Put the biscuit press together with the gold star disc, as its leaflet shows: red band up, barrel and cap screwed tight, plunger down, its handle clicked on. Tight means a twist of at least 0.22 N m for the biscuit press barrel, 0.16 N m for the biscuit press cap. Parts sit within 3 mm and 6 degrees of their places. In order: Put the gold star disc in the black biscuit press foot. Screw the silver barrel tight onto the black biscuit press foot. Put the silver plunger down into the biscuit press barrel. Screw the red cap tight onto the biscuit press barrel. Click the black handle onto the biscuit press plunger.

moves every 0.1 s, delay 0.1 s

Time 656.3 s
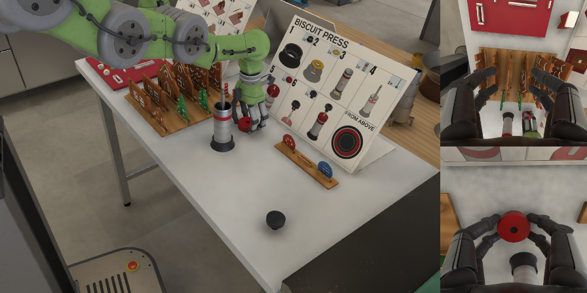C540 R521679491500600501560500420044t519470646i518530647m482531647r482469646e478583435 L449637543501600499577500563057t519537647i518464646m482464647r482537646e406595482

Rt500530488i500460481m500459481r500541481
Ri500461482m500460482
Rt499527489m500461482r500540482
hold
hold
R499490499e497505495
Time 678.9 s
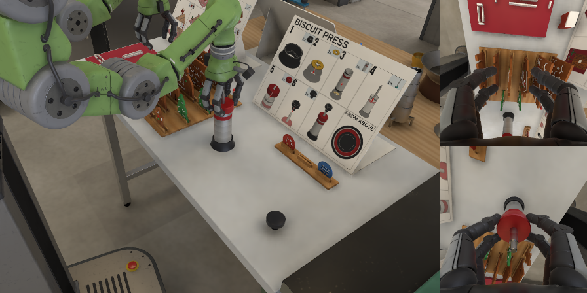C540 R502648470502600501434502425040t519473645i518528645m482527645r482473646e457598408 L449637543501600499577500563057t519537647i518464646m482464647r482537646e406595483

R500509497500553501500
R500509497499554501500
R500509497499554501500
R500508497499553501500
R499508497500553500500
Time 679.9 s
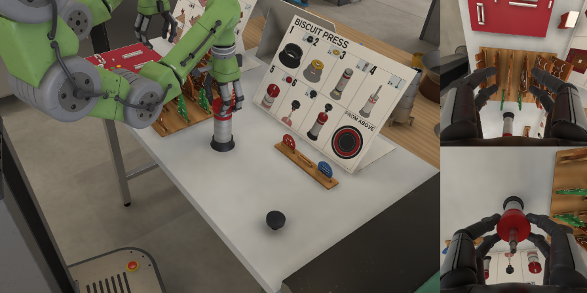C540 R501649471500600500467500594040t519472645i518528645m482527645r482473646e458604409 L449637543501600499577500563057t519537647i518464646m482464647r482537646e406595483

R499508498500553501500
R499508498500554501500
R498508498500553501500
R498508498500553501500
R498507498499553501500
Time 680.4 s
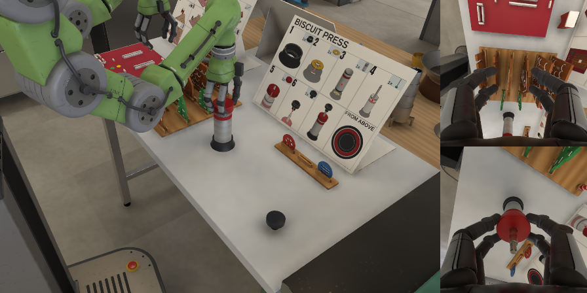C540 R502649471500600501553500585040t519472645i518528645m482527645r482473646e458606409 L449637543501600499577500563057t519537647i518464646m482464647r482537646e406595483

R498507498499553500500
R498507499500549500500
R499507498500540500500
R499507498500527501500
hold
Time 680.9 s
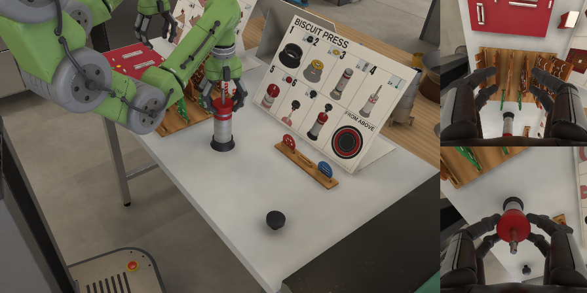C540 R502649471500600501599500513040t519472645i518528645m482527645r482473646e459608410 L449637543501600499577500563057t519537647i518464646m482464647r482537646e406595483

R499507499499503500500
R499507498499501500500
hold
R499504498t500513496i500480494m500480494r500520494
R499499499t500501500i500499500m500499500r500501500
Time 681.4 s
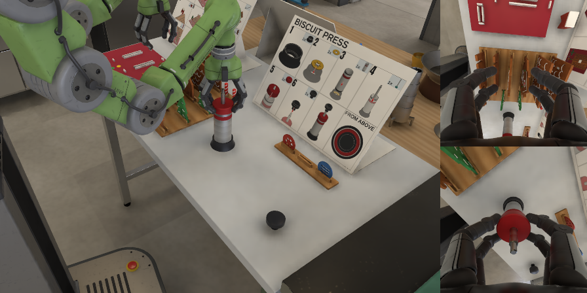C540 R502649471500600501599500510040t519472645i518528645m482527645r482473646e459608410 L449637543501600499577500563057t519537647i518464646m482464647r482537646e406595483

R499497499t500499500i500501500m500501500r500499500
Rt500499500i500501500m500501500r500499500
Rt500499500i500501500m500501500r500499500
Rt500498500i500501500m500502500r500498500
R499498498500493500500t499493500i500506500m500507500r500493500
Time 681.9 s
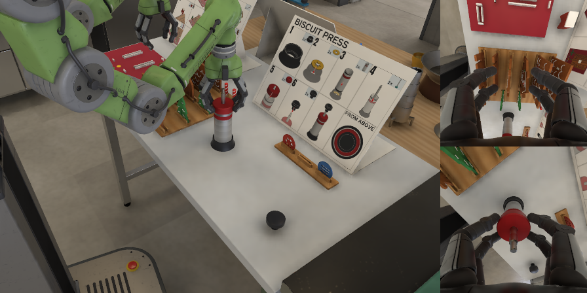C540 R502648471500600500599500510046t520469646i518532646m482531646r482469646e459608410 L449637543501600499577500563057t519537647i518464646m482464647r482537646e406595482

R499499498500480500500t499493500i500507500m500508500r500493500
R500500499500467500500t499495501i500507501m500506501
R500500499500455500500i500502501m500502501
R500500499500449500500
R499500498500448500500
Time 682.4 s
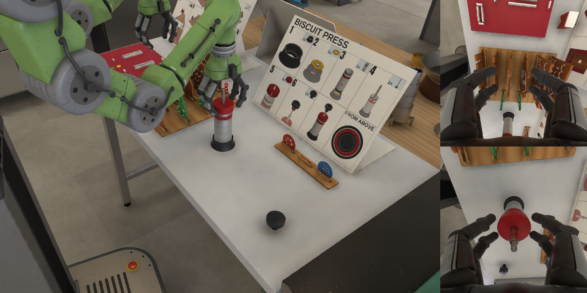C540 R502648471499600500578501562060t519462647i518538647m482538647r482463646e459607410 L449637543501600499577500563057t519537647i518464646m482464647r482537646e406595483

R499499498500448500500
R500499498500447500500
R500499499500447500500
R499500499500447500500
R499500499500448500500
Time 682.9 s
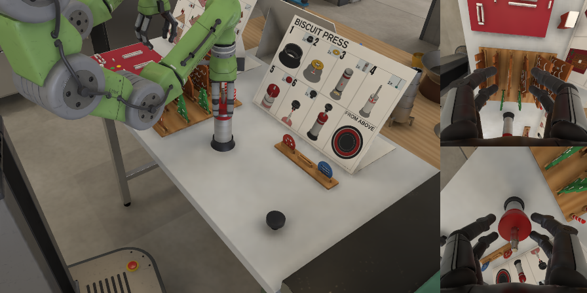C540 R501648470500600499491501600059t519463647i518537647m482537647r482463646e458605409 L449637543501600499577500563057t519537647i518464646m482464647r482537646e406595482

R499499499500448500500
R499499499500447500500
R500499499500447500500
R500500498500448500500
R500499499500448500500
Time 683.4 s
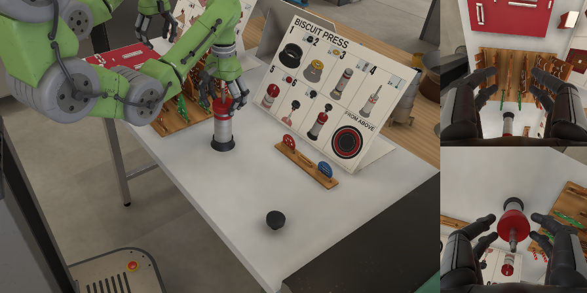C540 R501648470500600499407501538059t519463647i518537647m482537647r482463646e458602409 L449637543501600499577500563057t519537647i518464646m482464647r482537646e406595483

R499499499500447500500
R499500498500447500500
R499499498500447500500
R499499499500447500500
R499499499501447500500
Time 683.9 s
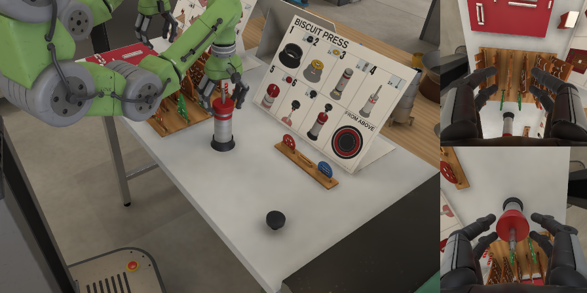C540 R501648469501600499413500451059t519463647i518537647m482537647r482463646e457599408 L449637543501600499577500563057t519537647i518464646m482464647r482537646e406595483

R499499499501448500500
R500500499500448500500
R500500499500447499500
R499500498500452499500
R499499498500461500500
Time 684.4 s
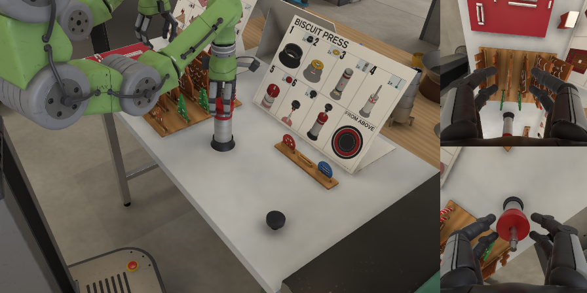C540 R502648469501600500502500400059t519463647i518537647m482537647r482463646e457595408 L449637543501600499577500563057t519537647i518464646m482464647r482537646e406595483

R500498499501474500500
R500499498501488500500
hold
hold
R499500499
hold
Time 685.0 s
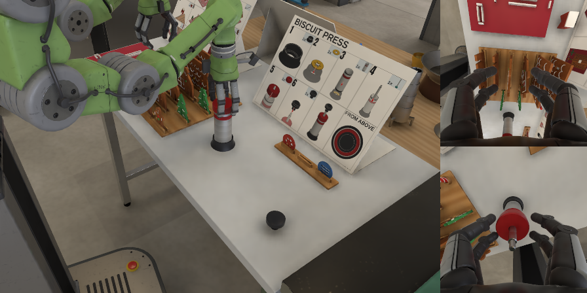C540 R502648469501600501525501403059t519463647i518537647m482537647r482463646e457595407 L449637543501600499577500563057t519537647i518464646m482464647r482537646e406595483

hold
hold
R499500500
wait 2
R500499498
Rt500503500i500497500m500497500r500502501
Rt500508500i500491500m500491500r500508501
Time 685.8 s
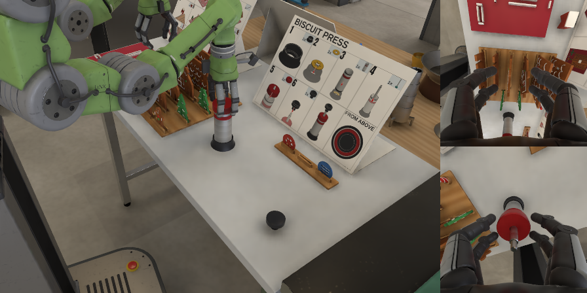C540 R502648470501600501525501403059t519463647i518537647m482537647r482463646e457595407 L449637543501600499577500563057t519537647i518464646m482464647r482537646e406595483

Rt500512500i500488500m500488500r500512500
Rt500504499i500495499m500494499r500505499
Rt500512497i500483495m500483495r500517495
Rt500523492i500468487m500469487r500530488
Rt500529489i500460482m500461482r500538483
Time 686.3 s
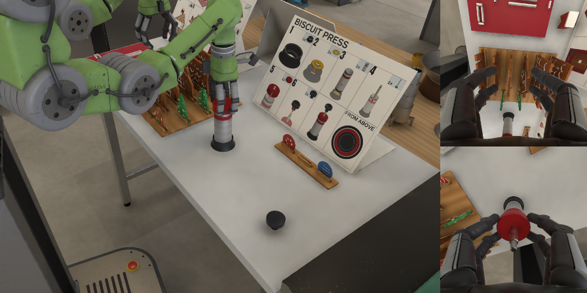C540 R502648470501600501525501403043t519470646i518529646m482528646r482471646e457595407 L449637543501600499577500563057t519537647i518464646m482464647r482537646e406595483

Rm500463483
R499499499i500462483m500464484
R499505499
R500511499
R500515498r500536485
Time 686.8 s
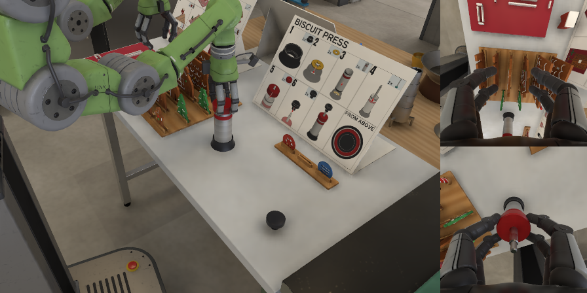C540 R502649470501600502525501403040t519472645i518529645m482527645r482473645e457595407 L449637543501600499577500563057t519537647i518464646m482464647r482537646e406595482

R500518498499502501500
R500519498499513501500
R500518498499527501500
R500518498499540502500
R500518498499548502500
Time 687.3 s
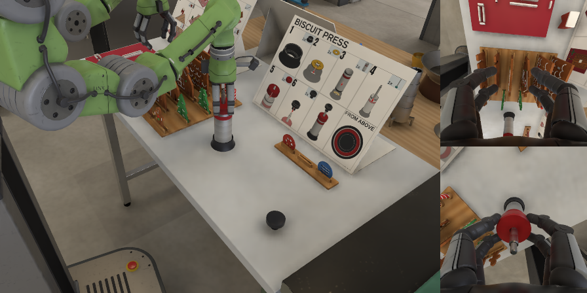C540 R502649470502600502498502400040t520473645i518529645m482527645r482473644e457596408 L448637543501600499577500563057t519537647i518464646m482464647r482537646e406595483

R499517498499552502500
R499517498499553501500
R499517497499553501500
R499517497499553502500
R499517497499553502500
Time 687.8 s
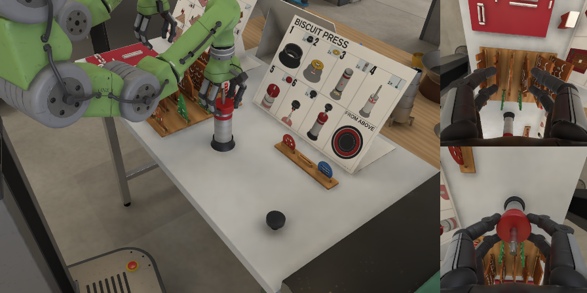C540 R502649470502600501411502454040t520473645i518529645m482527645r482473644e458600408 L448637543501600499577500563057t519537647i518464646m482464647r482537646e406595483

R499517497499553502500
R499517497499553501500
R498517497499553501500
R498516497499554502500
R499516497499554502500
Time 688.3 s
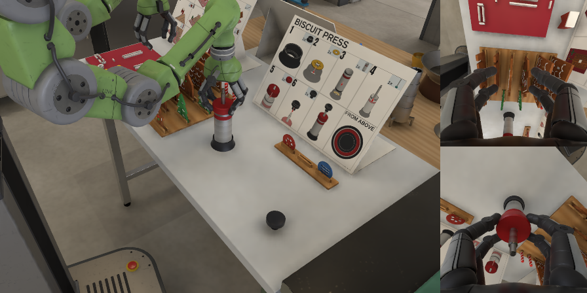C540 R501650470502600500413501550040t520473645i518528644m482527645r482473644e458603409 L448637543501600499577500563057t519537647i518464646m482464647r482537646e406595483

R498516497499553502500
R498516497499553502500
R498516497500553502500
R498516497500553501500
R498516497499553502500
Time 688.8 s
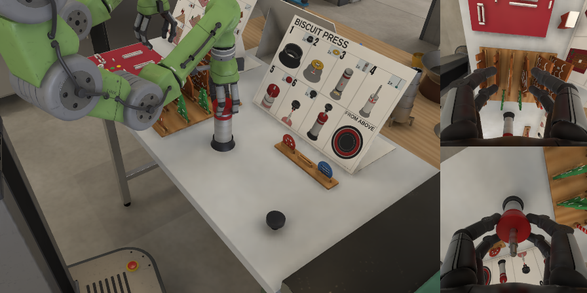C540 R502650471501600501484499599039t520473645i518528644m482527645r482473644e458605409 L448637543501600499577500563057t519537647i518464646m482464647r482537646e406595483

R498515498499553502500
R498515498499553502500
R498515497500554501500
R498515495500554501500
R498515495499552502500
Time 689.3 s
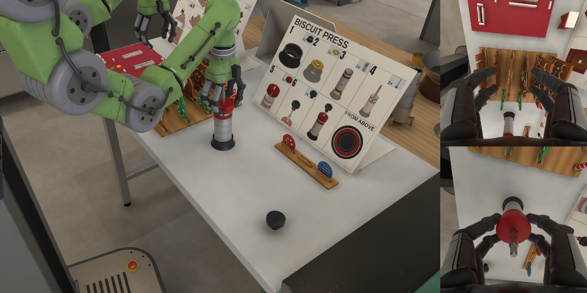C540 R502650472501600502580499561039t520473645i518528644m482527645r482473644e458608410 L448637543501600499577500563057t519537647i518464646m482464647r482537646e406595483

R498515494499545502500
R498515495499536501500
R498515495499521501500
hold
hold
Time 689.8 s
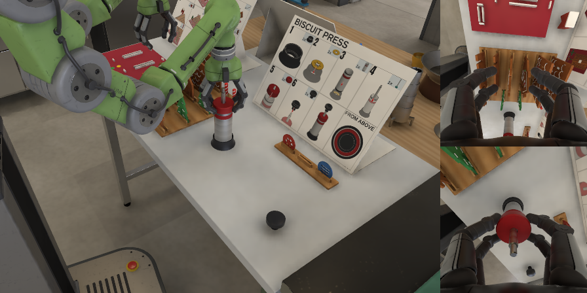C540 R503650472501600502599499514039t520473645i518528644m482527645r482473644e459608410 L448637543501600499577500563057t519537647i518464646m482464647r482537646e406595483

hold
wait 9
R498503496t499522493i500468488m500468488r500531489
R499493498t499509498i500486497m500486497r500514497
R500492499t500499500i500499500m500500501r500501500
Ri500501500m500501500r500500499
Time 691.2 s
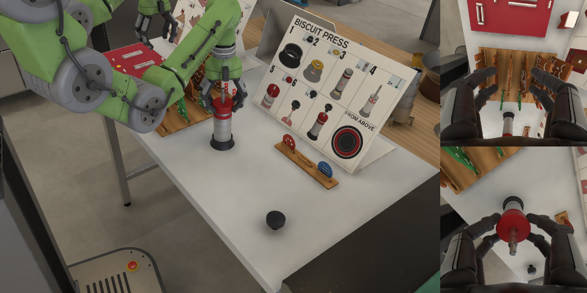C540 R503649471499600501599500513041t520472646i518529645m482527645r482472645e459608410 L449637543501600499577500563057t519537647i518464646m482464647r482537646e406595483

Rt500499499i500501499m500501499r500499499
R498498498500499500500t500499500i500501500m500501499r500499500
R499499499500488500500t500496500i500503500m500504500r500497500
R500500500500475500500t499494501i500506501m500507501r500494501
R500500499500463500500t498494501i500507501m500508501r500494501
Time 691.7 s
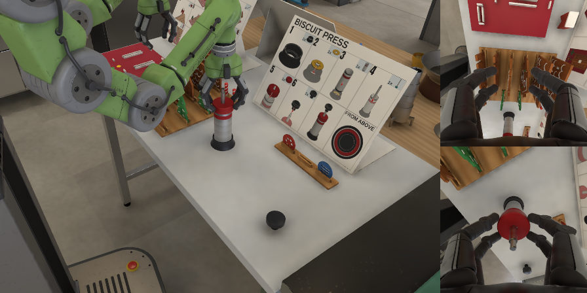C540 R502648471499600500597501525049t520468646i518532645m482532645r482468645e459607410 L449637543501600499577500563057t519537647i518464646m482464647r482537646e406595482

R499500499500456500500i500504501m500505501
R499500498500459500500
R499500498500468500500
R500500498500482500500m500499500
R500499499
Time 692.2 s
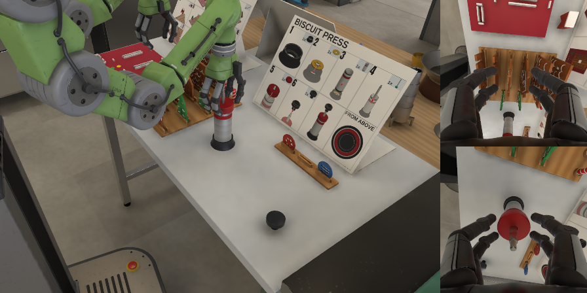C540 R502648472499600500558501581058t518463646i518537646m482538647r482463646e459606410 L449637543501600499577500563057t519537647i518464646m482464647r482537646e406595482

hold
R499500499
Rt500503500i500497500m500497500r500502500
Rt500508500i500492500m500492500r500508500
Rt500512500i500488500m500488500r500511500
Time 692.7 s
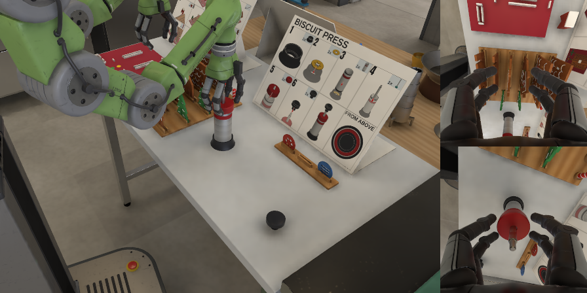C540 R502648472499600500558501582056t518464647i518536646m482536647r482464646e459606410 L449637543501600499577500563057t519537647i518464646m482464647r482537646e406595483

Rt500507499i500490499m500489498r500510499
Rt500516495i500476493m500476492r500523493
Rt500526490i500463484m500463484r500536485
Rt500529488i500460482m500461482r500539482
Rr500538483
R499500499t499527489
